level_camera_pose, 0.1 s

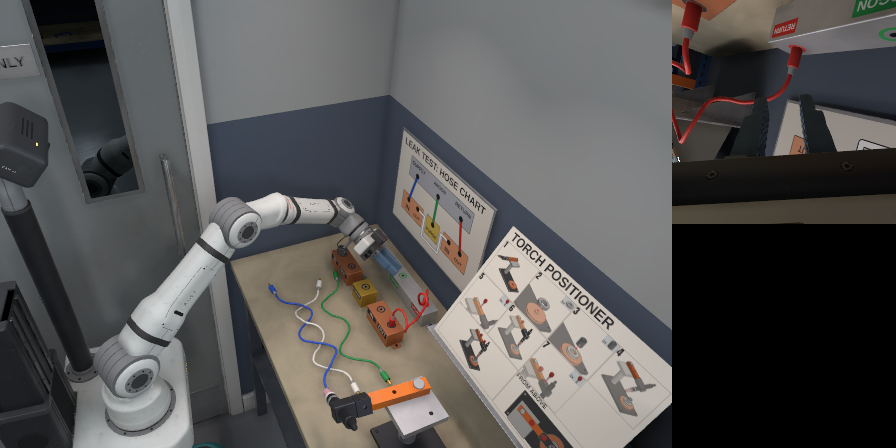R 203 999 1072, 72 46 -52, 41 33 85, 26. Camera 1975, 2 62 78, 100 -4 0
R551750518572546448541533585026

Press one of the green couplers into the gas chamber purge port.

R546747518571548449529545584026
